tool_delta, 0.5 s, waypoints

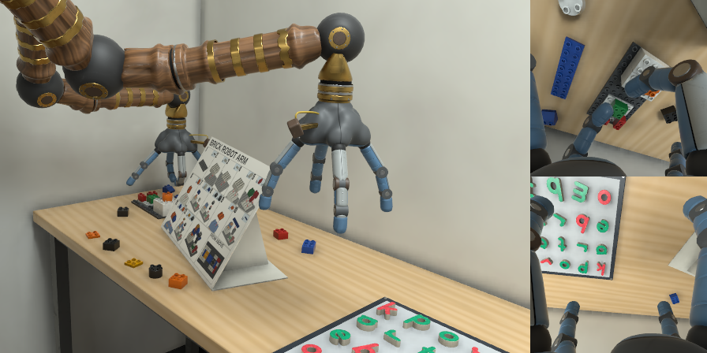R 123 272 892, 0 100 0, -9 0 100, 195, tips 0 -110 179, 109 0 179, 0 109 179, -109 0 179. L -262 453 1606, -1 100 -1, 42 0 -91, 29, tips 0 24 163, 139 0 163, 0 -24 163, -142 0 161. Base. Camera 540, 1 25 97, 100 -5 0

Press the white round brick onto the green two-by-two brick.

R499500501t500500500 L608516516501501562501t500500500i503500497m500499500r496500496 B500500500
